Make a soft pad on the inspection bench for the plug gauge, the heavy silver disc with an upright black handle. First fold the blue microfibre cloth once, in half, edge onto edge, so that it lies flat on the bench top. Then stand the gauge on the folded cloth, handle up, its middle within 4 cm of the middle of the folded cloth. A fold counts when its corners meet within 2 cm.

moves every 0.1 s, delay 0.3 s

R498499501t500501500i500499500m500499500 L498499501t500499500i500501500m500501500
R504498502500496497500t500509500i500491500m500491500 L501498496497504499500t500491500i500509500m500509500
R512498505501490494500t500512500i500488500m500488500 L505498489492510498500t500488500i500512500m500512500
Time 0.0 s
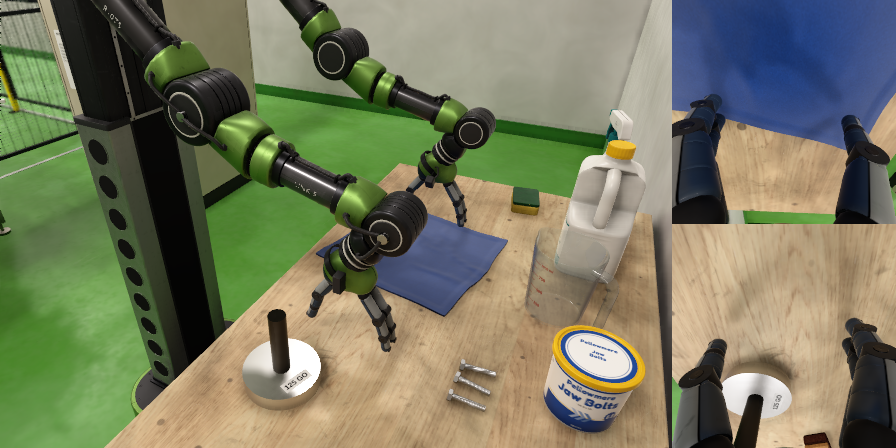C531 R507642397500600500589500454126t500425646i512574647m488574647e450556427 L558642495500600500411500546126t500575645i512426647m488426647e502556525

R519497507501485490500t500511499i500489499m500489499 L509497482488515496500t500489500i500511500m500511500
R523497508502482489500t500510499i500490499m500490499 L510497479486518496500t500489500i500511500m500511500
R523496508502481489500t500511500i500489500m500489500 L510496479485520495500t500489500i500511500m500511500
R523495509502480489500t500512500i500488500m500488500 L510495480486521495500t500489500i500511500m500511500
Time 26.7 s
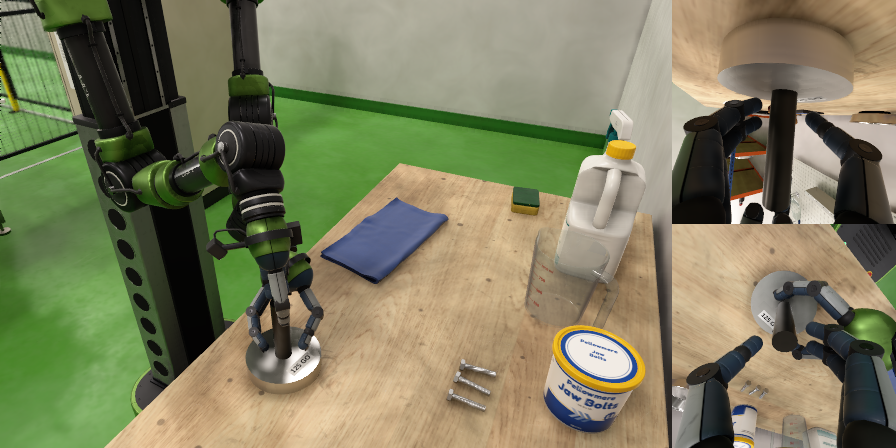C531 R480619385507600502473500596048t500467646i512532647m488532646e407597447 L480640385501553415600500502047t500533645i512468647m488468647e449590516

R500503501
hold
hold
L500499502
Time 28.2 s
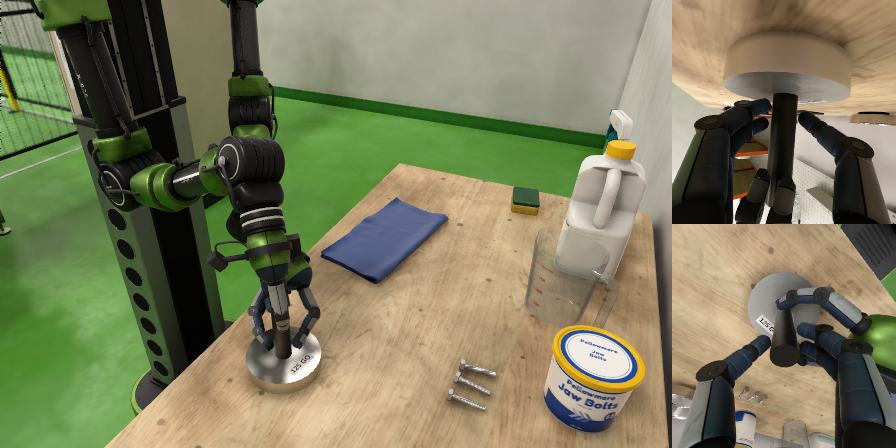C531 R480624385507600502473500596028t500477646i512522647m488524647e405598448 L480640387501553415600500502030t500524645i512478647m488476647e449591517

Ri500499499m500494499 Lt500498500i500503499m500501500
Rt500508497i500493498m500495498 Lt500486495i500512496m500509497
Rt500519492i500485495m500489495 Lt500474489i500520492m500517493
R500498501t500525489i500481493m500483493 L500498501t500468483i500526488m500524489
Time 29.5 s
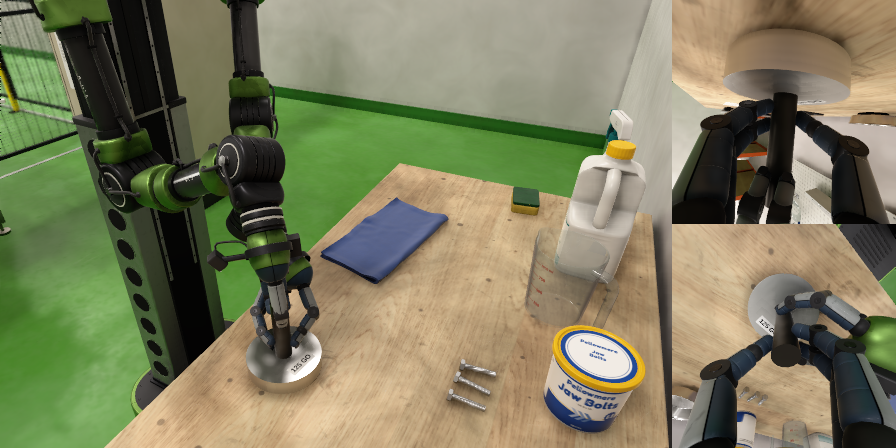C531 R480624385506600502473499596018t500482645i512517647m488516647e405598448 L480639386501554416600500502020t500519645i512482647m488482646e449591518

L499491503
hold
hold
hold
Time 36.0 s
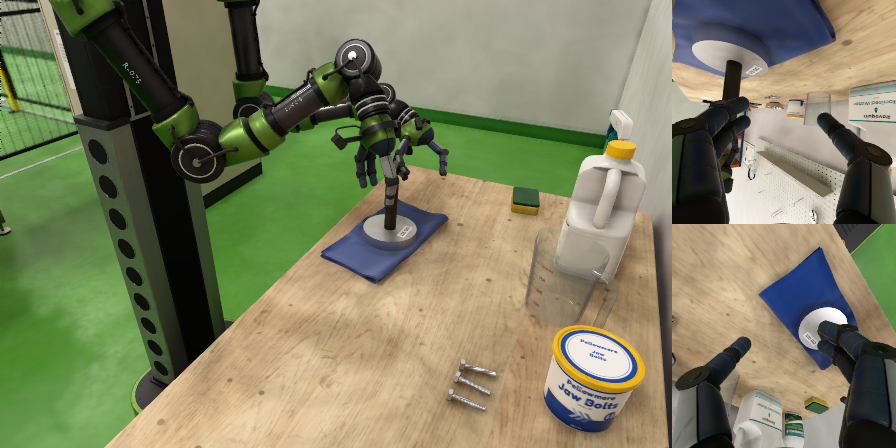C531 R521605452506600502463500593074t500454646i512545646m488545647e434589461 L553621507510553416599500512074t500546646i512455646m488455647e443599555

done
